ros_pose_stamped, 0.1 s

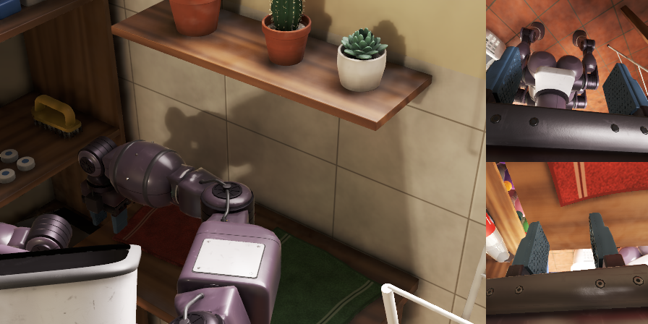R 835 -72 862, 0 -1 -100, -62 -79 1, 47. L 529 6 902, 0 0 -100, 0 -100 0, 94. Camera -579 -221 1988, 81 -9 -57, -12 -99 -2
right_pose: {position: {x: 0.8347, y: -0.0721, z: 0.8618}, orientation: {x: 0.945, y: -0.327, z: 0.002, w: 0.006}}
right_gripper: {position: 0.0474}
left_pose: {position: {x: 0.5295, y: 0.0059, z: 0.9022}, orientation: {x: -1.000, y: -0.001, z: 0.001, w: 0.001}}
left_gripper: {position: 0.0940}

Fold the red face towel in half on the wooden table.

right_pose: {position: {x: 0.8502, y: -0.0843, z: 0.8318}, orientation: {x: 0.945, y: -0.326, z: 0.003, w: 0.006}}
right_gripper: {position: 0.0340}
left_pose: {position: {x: 0.5299, y: 0.0057, z: 0.9017}, orientation: {x: -1.000, y: -0.001, z: 0.001, w: 0.000}}
